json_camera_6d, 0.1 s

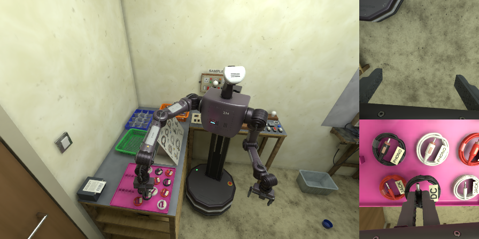R -203 445 981, -1 87 49, 100 3 -4, 9. L 507 515 1057, 0 80 59, 89 28 -37, 110. Base. Camera 1818, 0 -81 -59
{"right": {"position": [-0.203, 0.445, 0.981], "rotation": [0.046, -0.487, 0.872, 0.999, 0.029, -0.036], "gripper": 0.009}, "left": {"position": [0.507, 0.515, 1.057], "rotation": [0.458, -0.526, 0.717, 0.889, 0.275, -0.366], "gripper": 0.110}, "base": [0.000, 0.000, 0.000]}

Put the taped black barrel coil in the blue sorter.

{"right": {"position": [-0.231, 0.408, 1.011], "rotation": [0.106, -0.471, 0.876, 0.994, 0.057, -0.089], "gripper": 0.000}, "left": {"position": [0.507, 0.514, 1.057], "rotation": [0.458, -0.525, 0.717, 0.889, 0.274, -0.367], "gripper": 0.110}, "base": [0.000, 0.000, 0.000]}
